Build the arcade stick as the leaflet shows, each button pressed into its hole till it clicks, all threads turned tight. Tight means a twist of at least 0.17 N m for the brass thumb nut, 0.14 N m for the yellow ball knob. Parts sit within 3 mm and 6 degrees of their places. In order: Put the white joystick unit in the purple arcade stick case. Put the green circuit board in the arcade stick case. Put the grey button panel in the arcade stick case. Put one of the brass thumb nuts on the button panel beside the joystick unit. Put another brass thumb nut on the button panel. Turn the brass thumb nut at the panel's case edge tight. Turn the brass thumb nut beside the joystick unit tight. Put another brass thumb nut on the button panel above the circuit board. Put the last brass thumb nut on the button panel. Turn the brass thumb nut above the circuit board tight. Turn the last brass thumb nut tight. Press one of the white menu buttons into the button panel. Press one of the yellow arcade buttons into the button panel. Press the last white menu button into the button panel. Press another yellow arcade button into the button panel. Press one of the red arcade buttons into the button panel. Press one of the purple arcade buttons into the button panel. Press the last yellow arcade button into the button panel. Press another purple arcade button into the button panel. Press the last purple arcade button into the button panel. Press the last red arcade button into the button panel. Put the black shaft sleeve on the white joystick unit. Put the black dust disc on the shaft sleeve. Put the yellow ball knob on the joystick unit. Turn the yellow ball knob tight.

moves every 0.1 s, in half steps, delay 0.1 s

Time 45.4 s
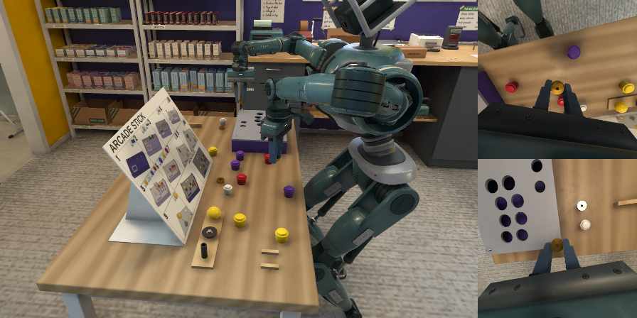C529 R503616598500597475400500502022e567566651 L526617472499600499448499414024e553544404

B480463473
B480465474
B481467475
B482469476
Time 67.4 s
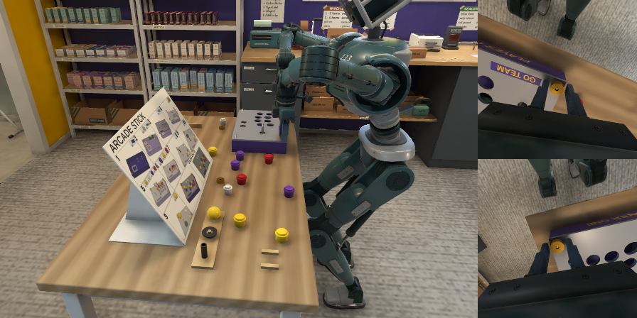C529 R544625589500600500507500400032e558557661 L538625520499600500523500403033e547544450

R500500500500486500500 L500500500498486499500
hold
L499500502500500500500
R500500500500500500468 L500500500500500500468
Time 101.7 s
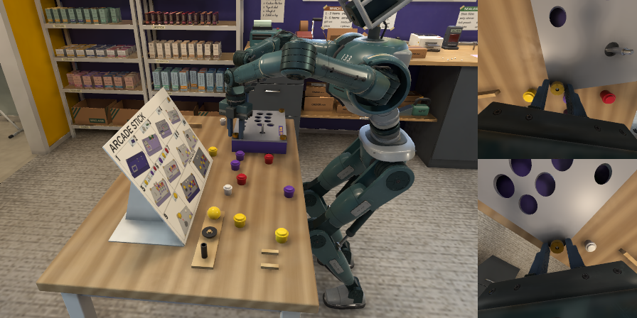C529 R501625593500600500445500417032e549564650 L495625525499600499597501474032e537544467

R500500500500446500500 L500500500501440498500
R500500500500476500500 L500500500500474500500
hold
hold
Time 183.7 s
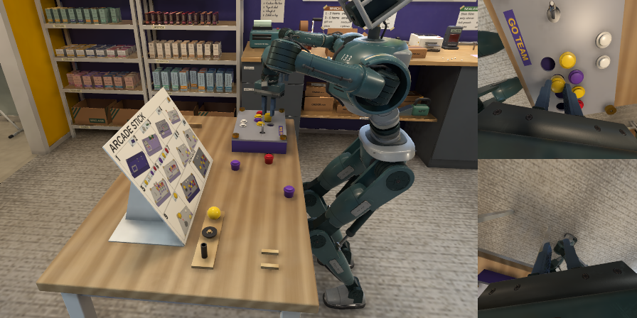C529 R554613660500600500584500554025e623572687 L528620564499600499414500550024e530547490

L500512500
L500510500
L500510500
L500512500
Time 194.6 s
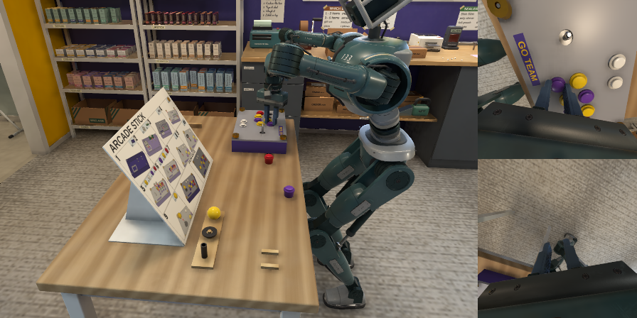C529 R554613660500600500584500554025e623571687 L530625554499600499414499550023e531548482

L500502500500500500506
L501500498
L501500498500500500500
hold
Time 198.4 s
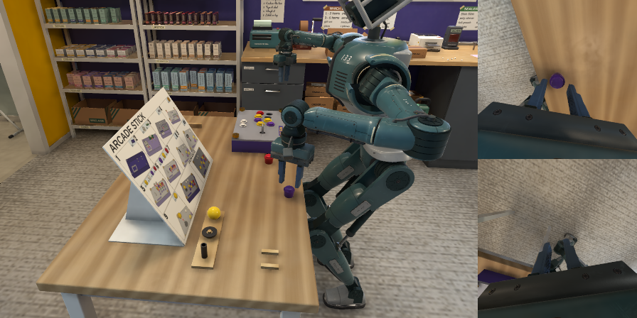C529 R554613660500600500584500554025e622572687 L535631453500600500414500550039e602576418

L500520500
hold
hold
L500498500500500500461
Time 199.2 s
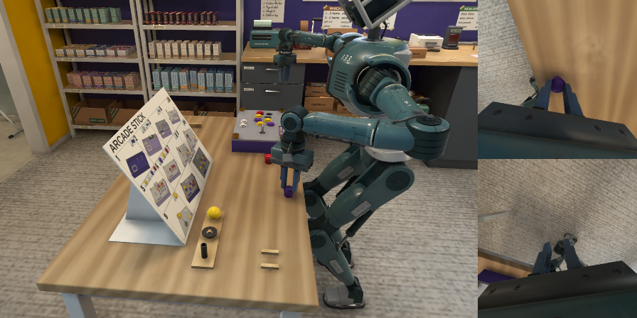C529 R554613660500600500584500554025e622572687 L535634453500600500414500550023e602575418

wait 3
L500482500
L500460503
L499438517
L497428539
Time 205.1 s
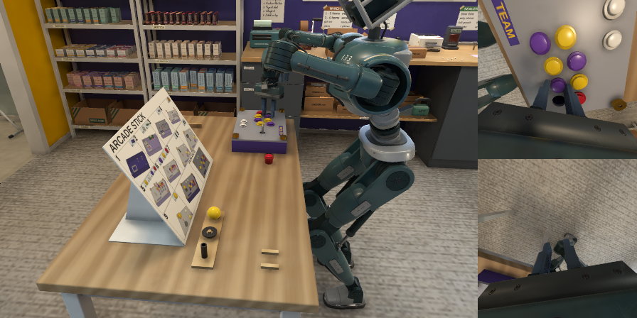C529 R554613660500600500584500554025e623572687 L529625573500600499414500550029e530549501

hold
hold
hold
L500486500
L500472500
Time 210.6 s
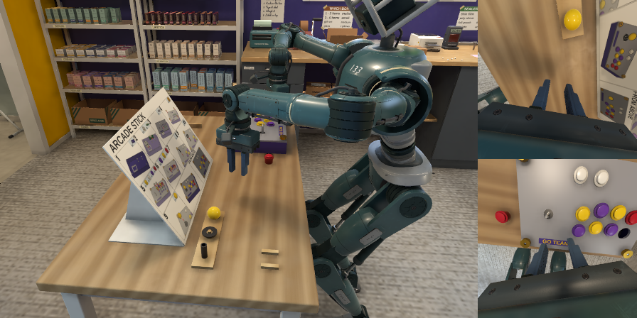C529 R532612535501600500467500594039e544551606 L496618445500600500414501551029e554557395

R477510400499460502500 L466508397e526508480
R477518403499456502500 L466508397e520510485
R479528407499450502500 L468508396e513510490
R482540422499444502500 L468508396e507508495
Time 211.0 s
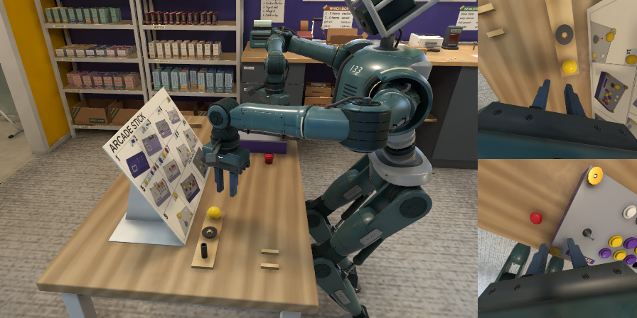C529 R527616514500600500438500579039e536554585 L489620423500600500414500551029e558559392

R487548442499444502500 L468508396499500502500e498508499
R490544467499456502500 L467506400
R494534488499470502500 L469506407
R498522499500484500500 L477506426
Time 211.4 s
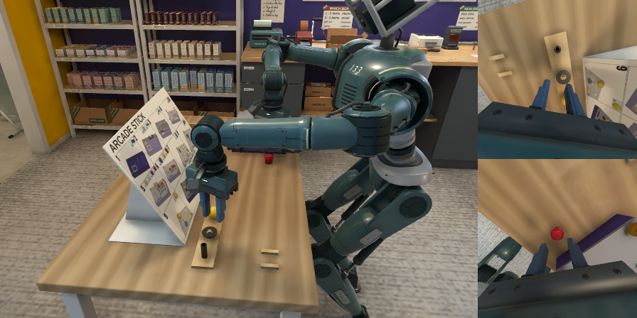C529 R524625503500600500414500552039e534560576 L482621400500600500414500551029e557561393

R500510500500492500500 L483504451
L490500474
L494500488
hold
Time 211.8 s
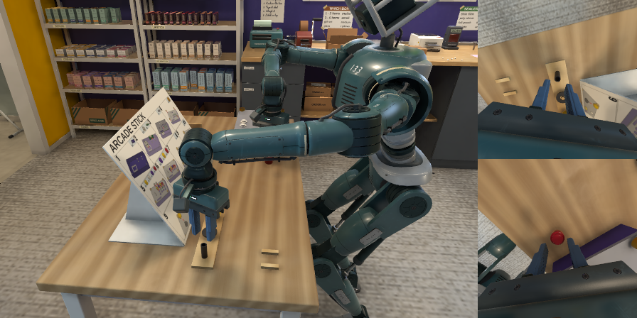C529 R524627503500600501411500546039e534561576 L479622391500600500414500551029e554562394

hold
hold
hold
hold
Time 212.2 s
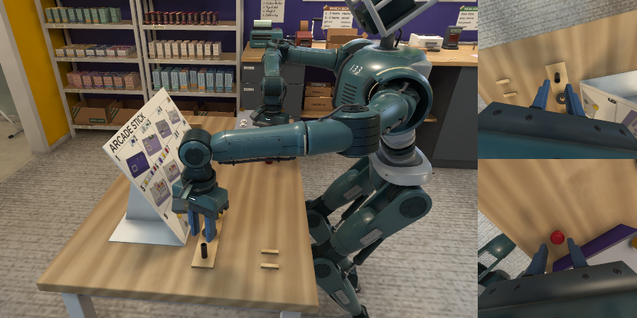C529 R524627503500600500412500547039e534561576 L479622391500600500414500551029e554562394

hold
hold
hold
R499500502
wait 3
R501516498
R501530498
R501536498
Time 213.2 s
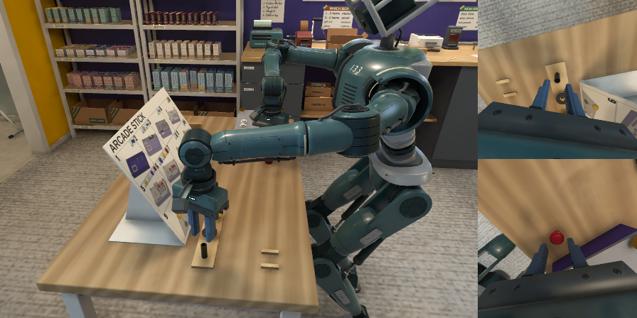C529 R524629503500600500412500547039e534563576 L479622391500600500414500551029e554562394

R502532501
R500518500
R500506500
hold
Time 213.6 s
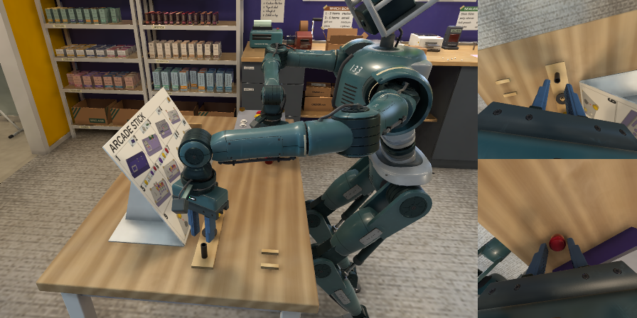C529 R524634503500600500412500547039e533565576 L479622391500600500414500551029e554562394

R502500501500500500461
hold
hold
hold
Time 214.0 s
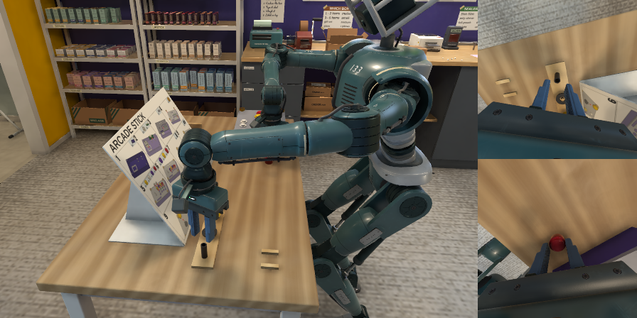C529 R525634503500600500412500547027e533565576 L479622391500600500414500551029e554562394

hold
hold
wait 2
R500480500
R499458502
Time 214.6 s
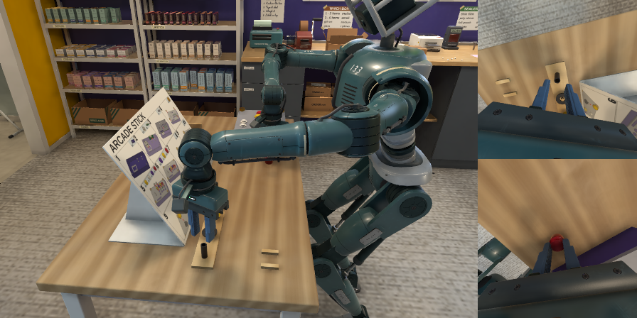C529 R524633503500600500412500547023e534564576 L479622391500600500414500551029e554562394

R500432510
R501416524
R503414545
R505424568
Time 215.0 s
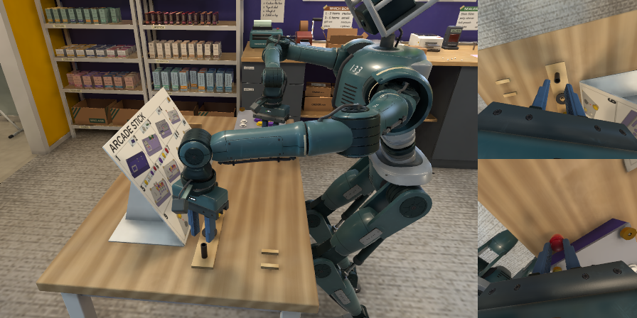C529 R525616508499600500412499547023e535556582 L479622391500600500414500551029e554562394

R506442586
R509460599
R510476604
R507488607
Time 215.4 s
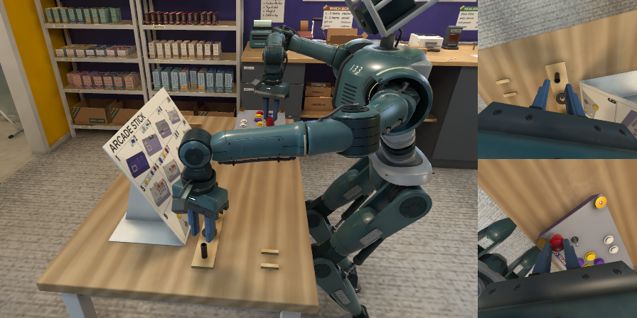C529 R527607528500600500412500547023e542552602 L479622391500600500414500551029e554562394

R507496607
R509500609
R509502609e567510586
R509504609e574512581
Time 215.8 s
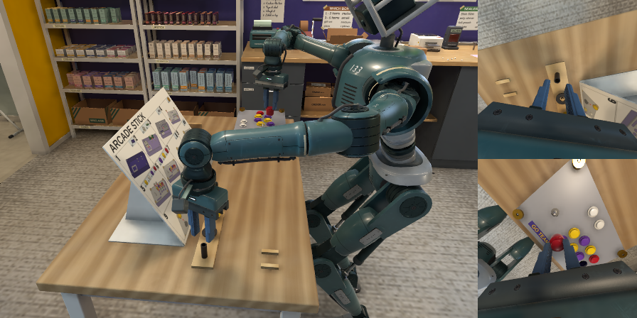C529 R528606552500600500412500547023e555554622 L479622391500600500414500551029e554562394

R509508609e577518573
R507514607e579524567
R508526600e575524554
R508536587
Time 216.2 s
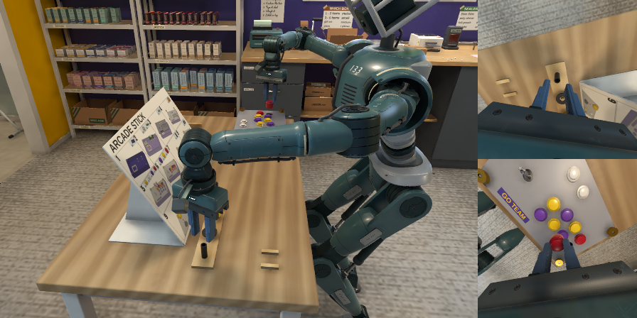C529 R530609575500600500412500547023e572559637 L479622391500600500414500551029e554562394

R504540559
R502536530
R501524511
R500512503
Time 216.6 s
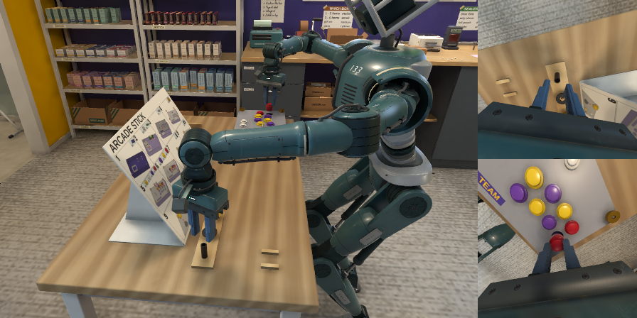C529 R531617583500600500412500547023e579563641 L479622391500600500414500551029e554562394

hold
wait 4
R500502500
R502506501
R502510501
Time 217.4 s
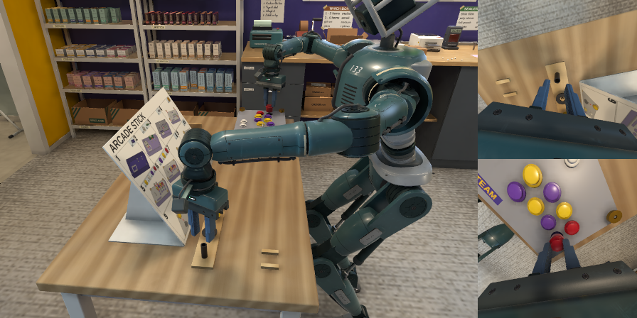C529 R531617583500600500412500547023e579563641 L479622391500600500414500551029e554562394

R502512501
R500512500
R500510500
R500510500
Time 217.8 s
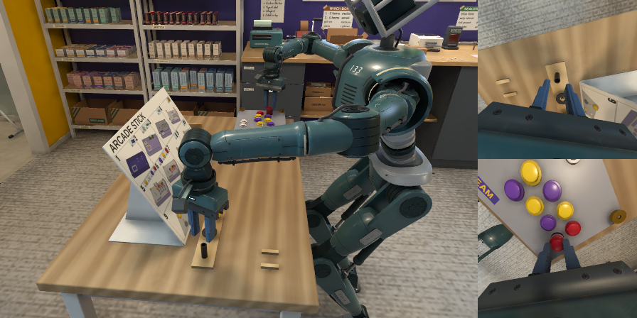C529 R531620583500600500412500547023e579564641 L479622391500600500414500551029e554562394

R500512500
R500512500
R500510500
R500510500
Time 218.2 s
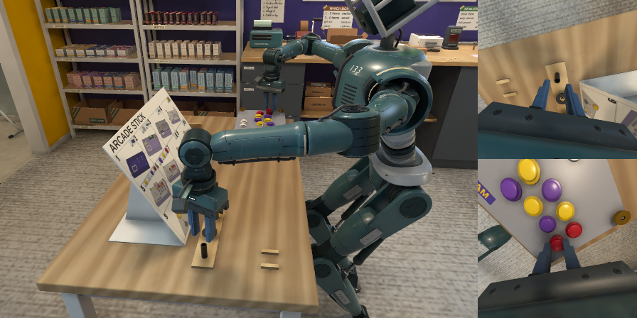C529 R531622583500600500412500547023e579565641 L479622391500600500414500551029e554562394

R500512500
R500512500
R500510500
R500510500
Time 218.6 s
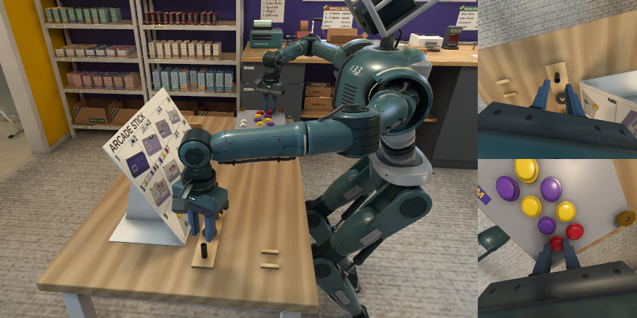C529 R531625583500600500412500547023e579566641 L479622391500600500414500551029e554562394

R500512500
R500514500
hold
hold
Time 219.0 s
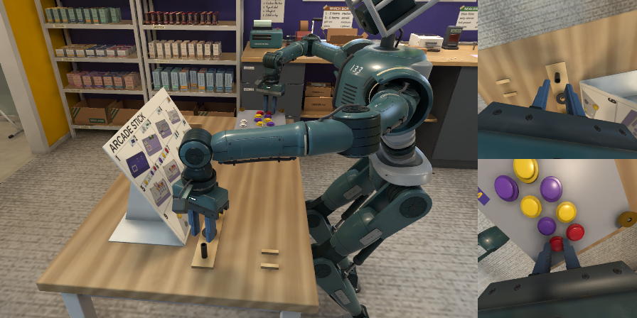C529 R531625583500600500412500547023e579566641 L479622391500600500414500551029e554562394

R500506500500500500510
R500502500500500500506
R500500500
hold
hold
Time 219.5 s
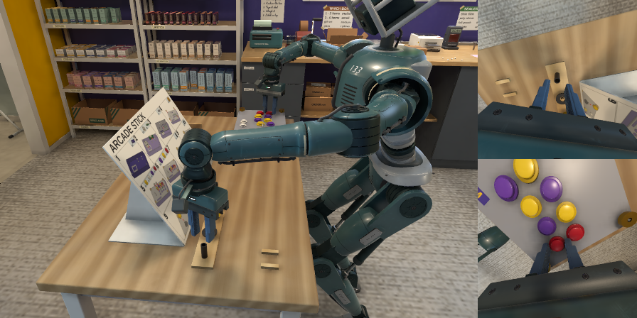C529 R531625583500600500412500547029e579566641 L479622391500600500414500551029e554562394

hold
hold
R500482500
R502464507 L500502500
R513454528
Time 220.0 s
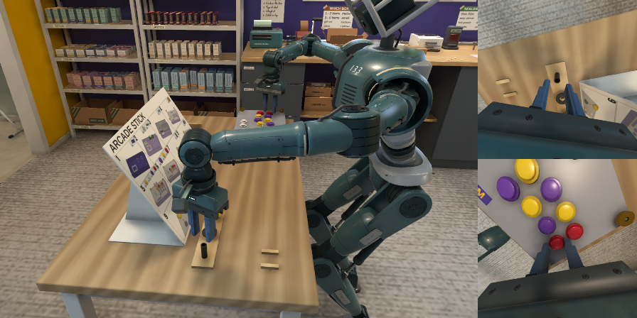C529 R531622584500600500412500547029e579565641 L479622391500600500414500551029e554562394

R526454551
R536466571
R541478581
R544488586
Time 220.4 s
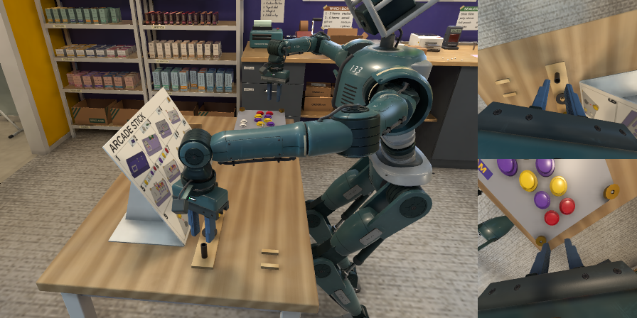C529 R538614598499600500412500547029e595566646 L479622391500600500414500551029e554562394

R544492586
R543496585
R538498578
R530500562
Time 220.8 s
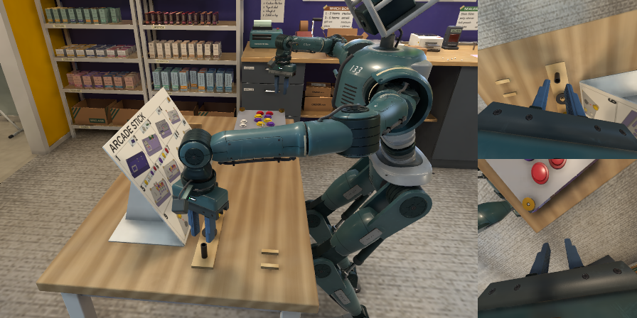C529 R547613616499600500412500547029e614569648 L479622391500600500414500551029e554562394

R522502543
R511502521
hold
R500500500
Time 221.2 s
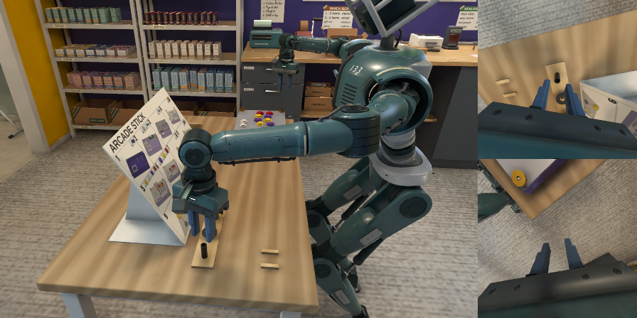C529 R550613621500600500412500547029e619570648 L479622391500600500414500551029e554562394

hold
L500502500
L500514500
L500526500
L500532500
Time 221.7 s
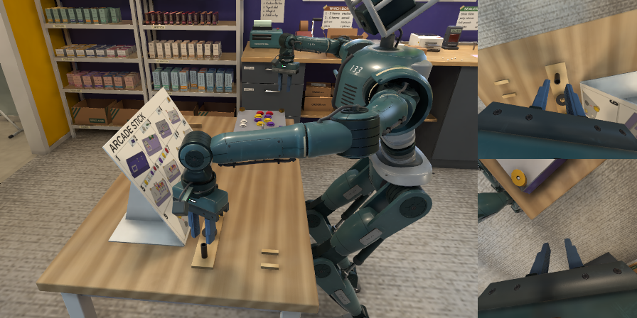C529 R550613621500600500412500547029e619570648 L479625391500600500414500551029e554563394

L503532500
L501530498
L500526500
L500516500
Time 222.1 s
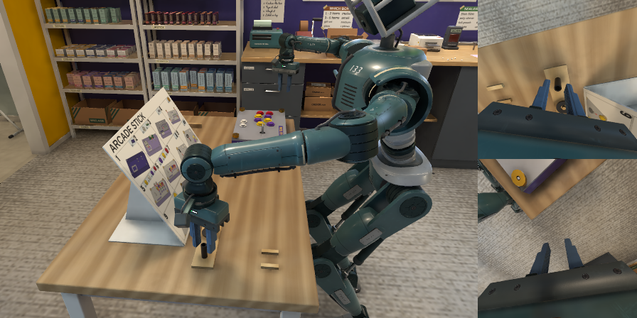C529 R550613621500600500412500547029e619570648 L479632391500600500414500551029e554565394

L500506500
hold
L500500500500500500471
hold
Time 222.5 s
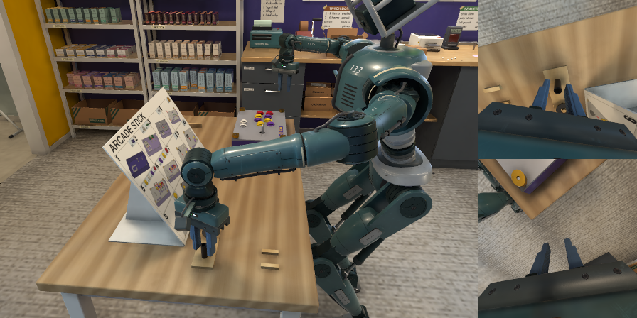C529 R550613621500600500412500547029e619570648 L479632391500600500414500551026e554565394

hold
hold
hold
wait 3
L500482500
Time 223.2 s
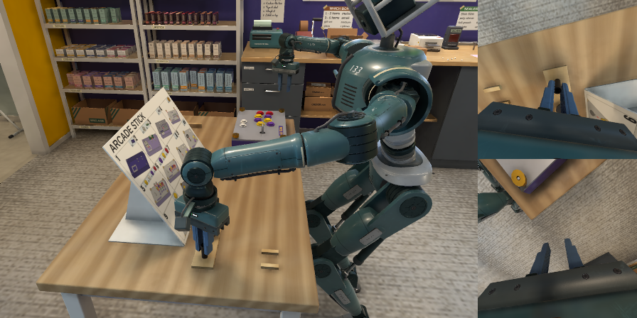C529 R550613621500600500412500547029e619570648 L479632391500600500414500551013e554565394

L500462500
L499448502
L502442507e503474500
L506434528
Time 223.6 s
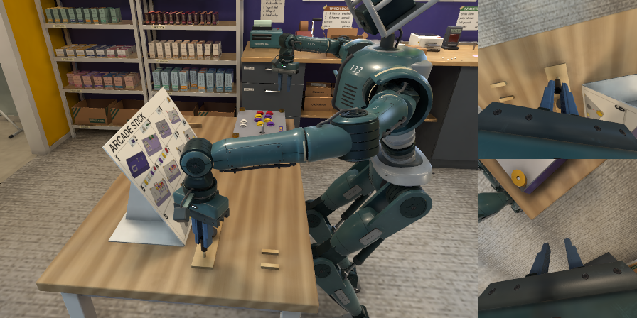C529 R550613621500600500412500547029e619570648 L479626391500600500414500551013e554563394

L514430554
L522444576
L525460591
L527476598
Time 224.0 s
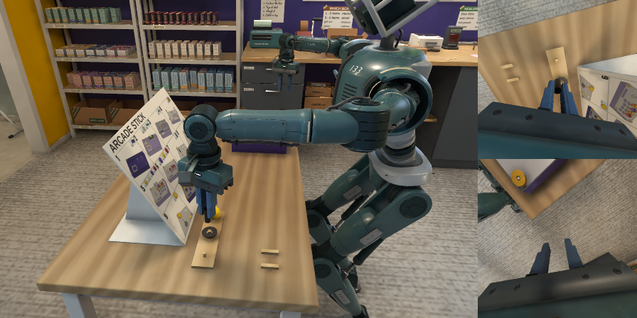C529 R550613621500600500412500547029e619570648 L483611403499600499414500551013e558557393

L529486602
L530494605e495486506
L530498608e489484511
L530500605e482486516
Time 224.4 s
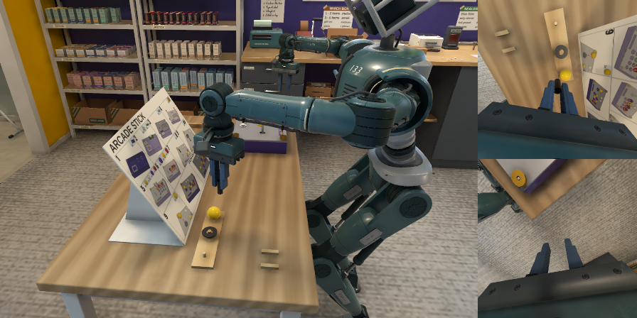C529 R550613621500600500412500547029e619570648 L489608425499600499414500551013e557554394

L531500603e481488518
L530500605503500500500e473488525
L530500605e468484531
L531500603
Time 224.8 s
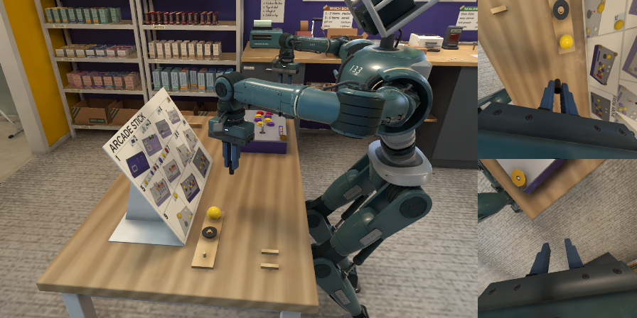C529 R550613621500600500412500547029e619570648 L495608448499600499414500550013e551551399

R500500500 L529498602
L529500602
L530500605
L530500605e459478562
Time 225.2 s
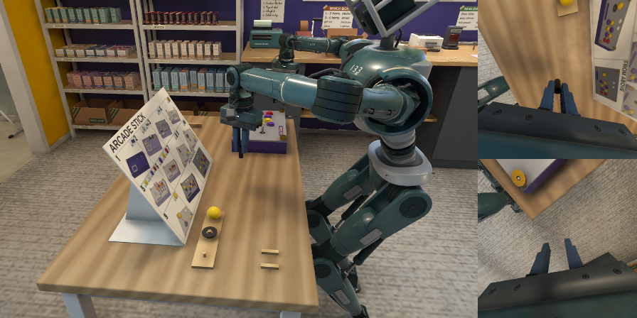C529 R550613621500600500412500547029e619570648 L501608467499600499414500551013e545549406

L528498603e461476569
L529498602e463480573
L529498602e465486577
L528500603e467488584
